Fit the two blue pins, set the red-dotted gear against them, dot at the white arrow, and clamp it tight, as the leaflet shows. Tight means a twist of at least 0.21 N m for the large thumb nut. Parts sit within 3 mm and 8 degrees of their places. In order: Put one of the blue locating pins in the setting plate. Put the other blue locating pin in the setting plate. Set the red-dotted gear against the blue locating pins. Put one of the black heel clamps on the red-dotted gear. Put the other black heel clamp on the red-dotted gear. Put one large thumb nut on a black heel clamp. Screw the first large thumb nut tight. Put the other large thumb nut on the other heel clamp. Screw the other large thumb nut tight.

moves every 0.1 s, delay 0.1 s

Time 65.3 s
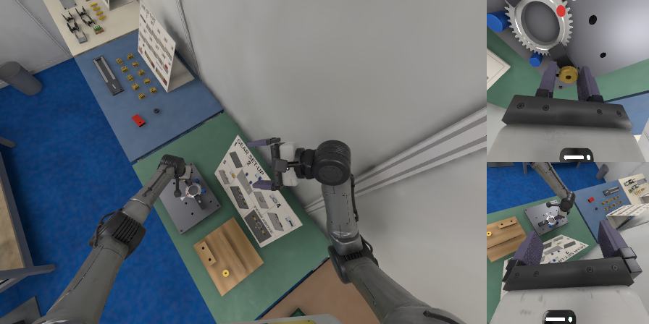C569 R507619295413547516487448585094e576655237 L430732319500600500401500490038e420641252

L500500500500444500500
L500501500500444500500
L500500500500443500500
L501500500500443500500e505503498
L500500500500444501500
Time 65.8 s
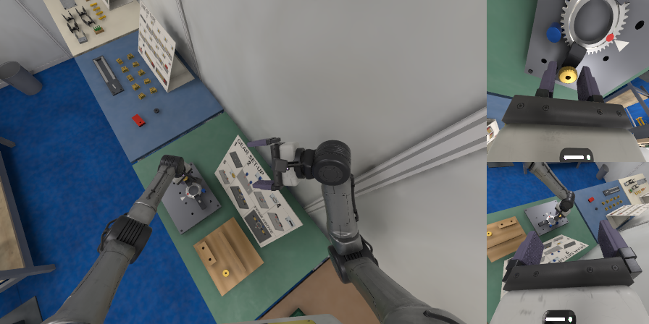C569 R507619295413547516487448585094e576655237 L430732319500600500458500409038e423643250

L499500501500444501500
L501500500500444500500
L501500499500443500500
L500500500500444500500
L500500500500448500500
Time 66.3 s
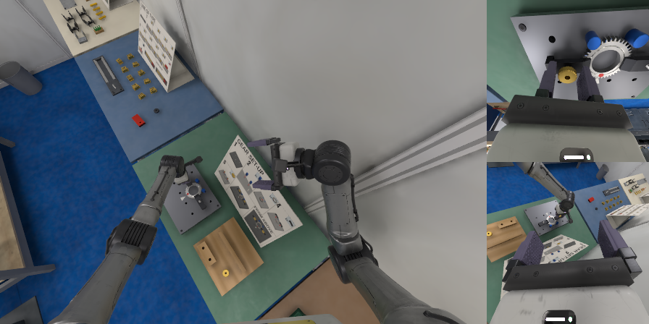C569 R507619295413547516487448585094e576655237 L430732319500600500556500417038e428645248

L500500500500466500500
L500500500
hold
L499500500500500501463
hold
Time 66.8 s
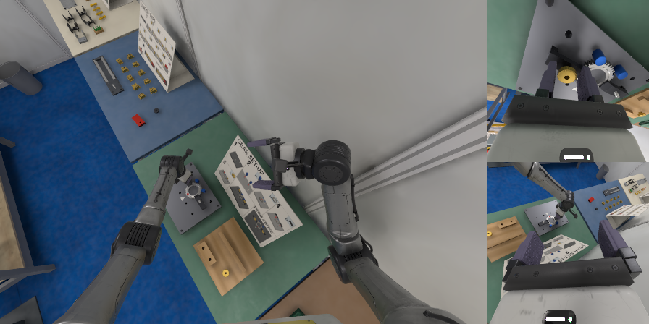C569 R507619295413547516487448585094e576655237 L430732319500600500584500446038e430646248

hold
hold
hold
hold
L501500500500504499500
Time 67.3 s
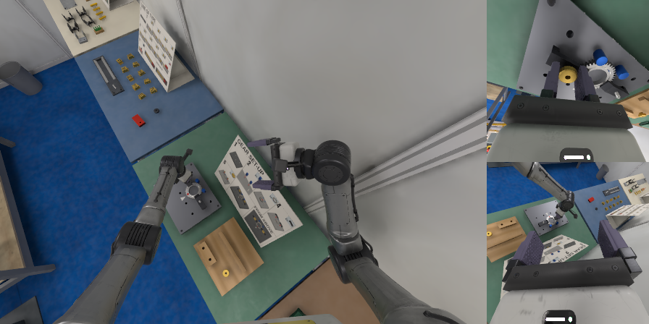C569 R507619295413547516487448585094e576655237 L430732319499600500584501446029e430646248

L501500500500523499500
L501500500500544500500e490497502
L501500500500554500500
L501500500500556500500
L501500500500556500500
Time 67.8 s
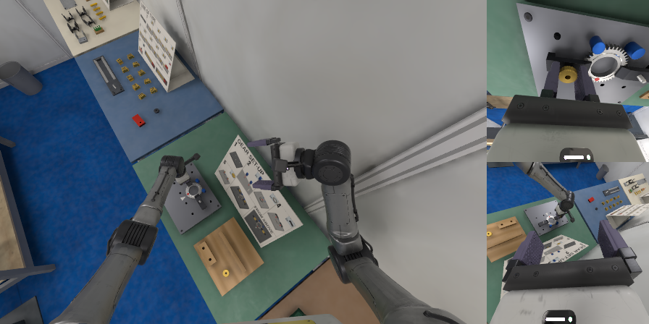C569 R507619295413547516487448585094e576655237 L430732319500600500536500407029e426644249

L501500500500557500500
L501500500500557500500
L501500500500557500500
L501500500500556500500
L501500500500556500500e491494506
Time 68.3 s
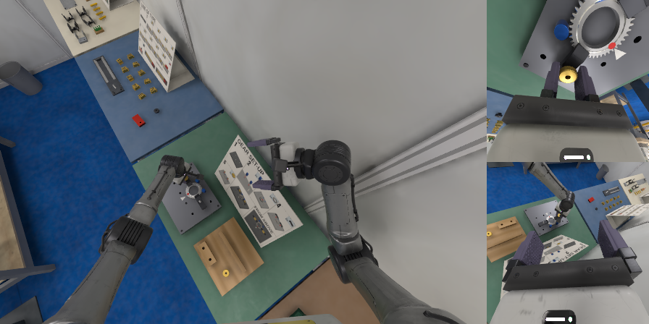C569 R507619295413547516487448585094e576655237 L430732319500600500438500421029e422643250

L501500500500556500500
L501500500500557500500
L501500500500556500500
L501500500500556500500
L501500500500556500500
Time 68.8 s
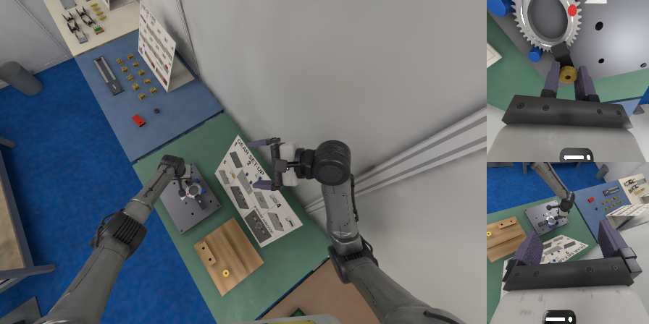C569 R507619295413547516487448585094e576655237 L430732319500600500401500511029e419640253

L501500500500557500500
L501500500500557500500
L501500500500556500500
L501500500500556500500
L501500500500557500500
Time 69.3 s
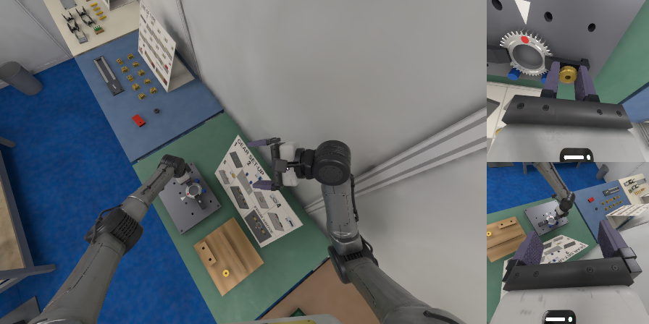C569 R507619295413547516487448585094e576655237 L430732319500600500458500591029e417638254

L501500500500557500500
L501500500500556500500e495493506
L500500500500556500500
L500500500500557500500
L501500500500557500500
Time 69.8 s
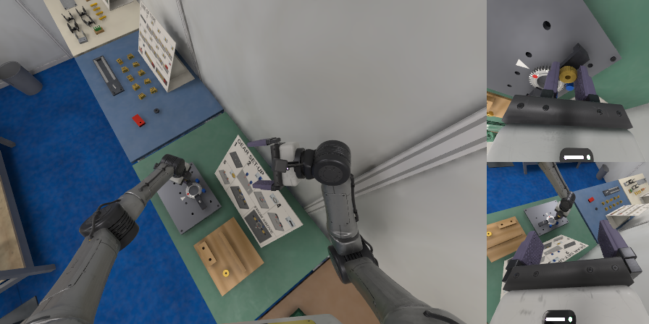C569 R507619295413547516487448585094e576655237 L430732319500600500557500582028e415635257

L501500500500556500500
L501500500500556500500
L500500500500553500500
L500500500500534500500
hold
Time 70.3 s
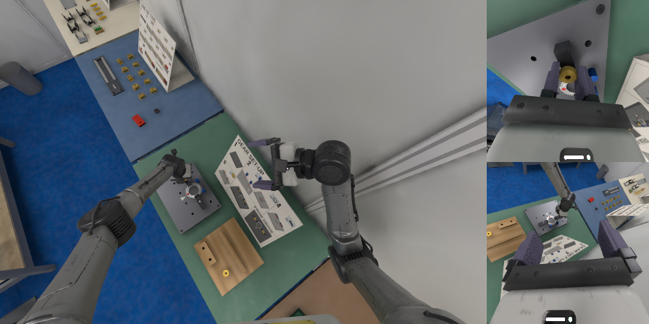C569 R507619295413547516487448585094e576655237 L430732319500600500600500499028e414633259

L500500500500502500500
hold
hold
L501500500500500500510
L501500500500500500509
hold
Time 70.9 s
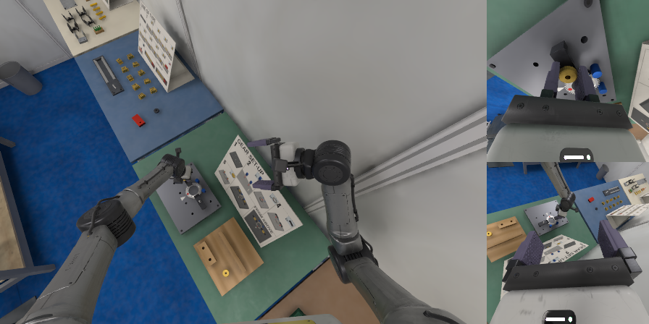C569 R507619295413547516487448585094e576655237 L430732319500600500600500494028e414633259

hold
hold
L499500500
L499500500500496500500
L500500500500477500500
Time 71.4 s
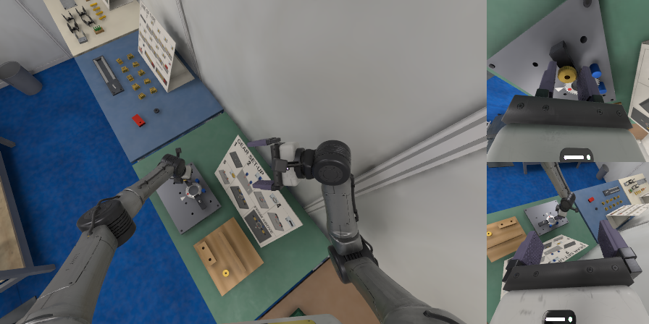C569 R507619295413547516487448585094e576655237 L430732319500600500600500496037e414634259

L500500500500456500500
L500500500500446500500
L500500500500444500500e501502498
L500500500500444500500
L500500500500443500500
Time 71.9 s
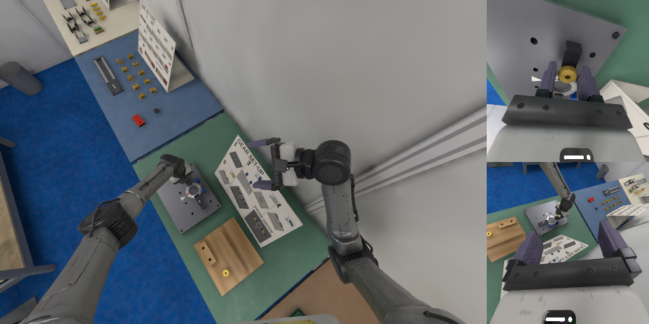C569 R507619295413547516487448585094e576655237 L430732319500600500564500577037e415635257

L500500499500443500500
L500500500500444500500
L500500501500444500500
L500500500499444500500
L500500499499443500500
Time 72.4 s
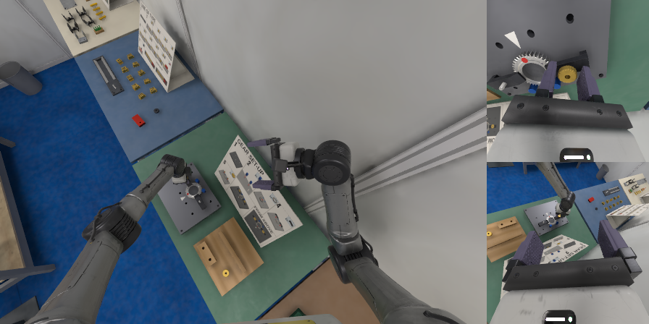C569 R507619295413547516487448585094e576655237 L430732319500600500467500594037e417638255

L500500500500444501500
L501500500500444501500e502503497
L501500500500443500500
L499500501500443500500
L500500500500444500500
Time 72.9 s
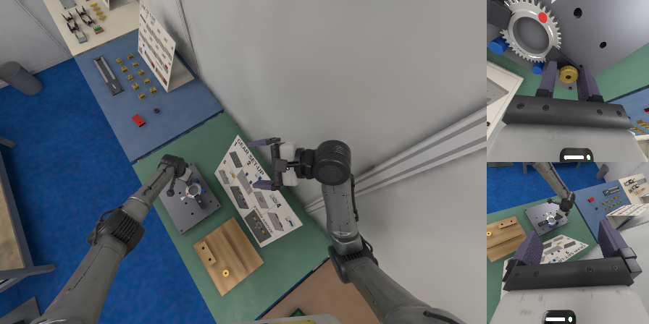C569 R507619295413547516487448585094e576655237 L430732319500600500402500520037e419640253

L500500499500444500500
L500500499500444500500
L500500500500444500500
L501500500500444501500
L500500500500443501500e506502498
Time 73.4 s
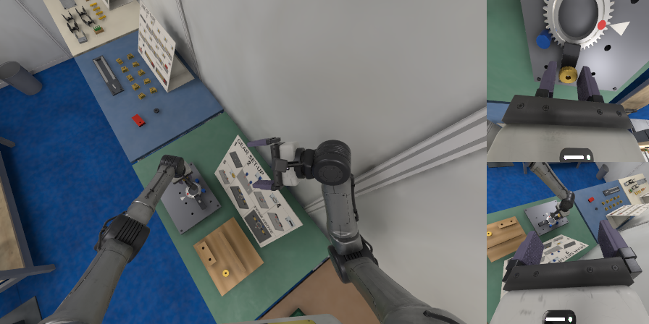C569 R507619295413547516487448585094e576655237 L430732319500600500432500427037e422642250

L500500501500443500500
L499500501500444500500
L500501499500444500500
L501501499500444500500
L500500500500444500500
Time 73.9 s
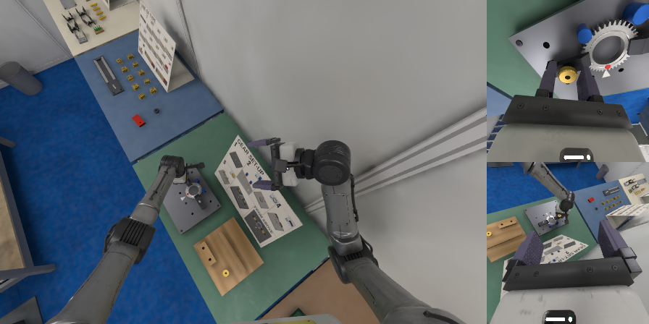C569 R507620295413547516487448585094e576655237 L430732319500600500528500404037e426644249

L500499501500444501500
L500500500500448501500e506503498
L501500499500466500500
L500500500
hold
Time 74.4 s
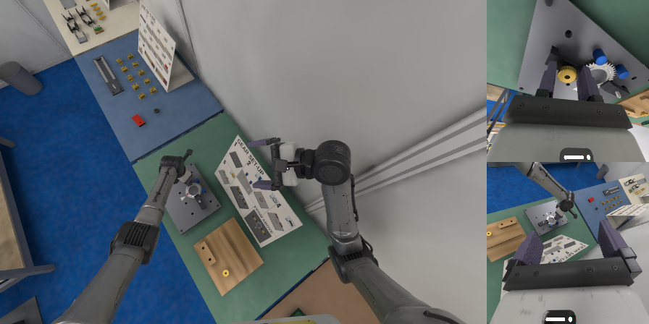C569 R507619295413547516487448585094e576655237 L430732319500600500584500446037e429645248

L500500501500500500463
hold
hold
hold
hold
hold
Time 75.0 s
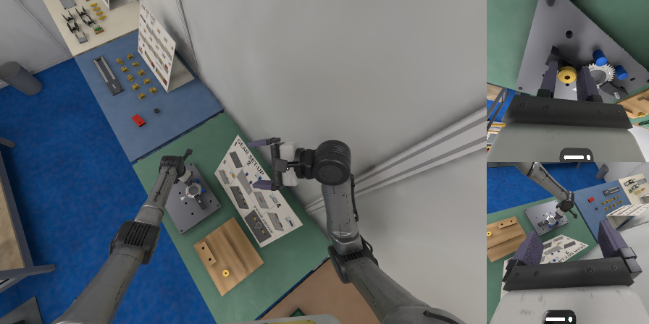C569 R507619295413547516487448585094e576655237 L430732319500600500584500446029e429645248

hold
hold
L501500499500504500500
L501500500500523500500
L501500500500544500500
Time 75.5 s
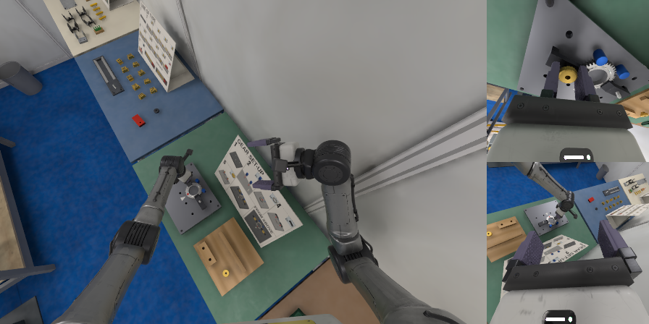C569 R507619295413547516487448585094e576655237 L430732319500600500576500435029e428645248

L501500500500555500500
L501500500500556500500
L501500500500556500500
L501500500500556500500
L500500500500557500500
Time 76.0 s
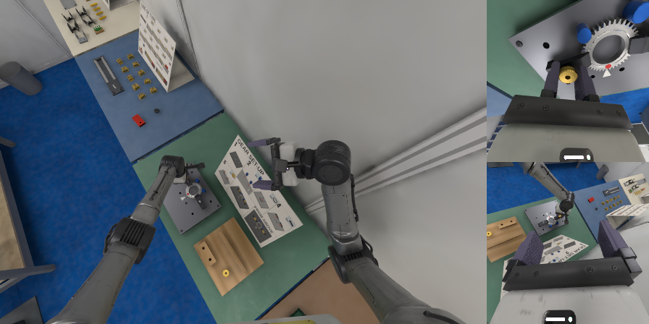C569 R507619295413547516487448585094e576655237 L430732319500600500486500401029e425644250

L500500500500557500500e489494504
L501500500500556500500
L501500500500556500500
L501500500500556499500
L501500500500557500500
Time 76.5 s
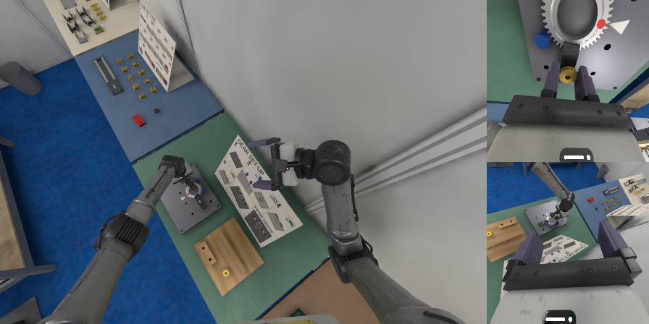C569 R507619295413547516487448585094e576655237 L430732319500600500408500461029e420641252

L501500500500557500500
L501500500500557500500
L501500500500556500500
L501500500500556500500
L501500500500556500500
